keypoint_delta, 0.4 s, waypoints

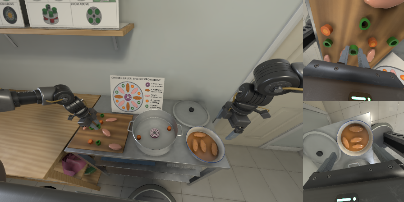R 358 438 272, 0 100 0, -12 0 -99, 110. L -363 593 371, 23 97 -1, 5 0 100, 27. Base. Camera 665, 0 70 72, 100 0 0

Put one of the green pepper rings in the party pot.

R501500500 L654440483503500483493500502
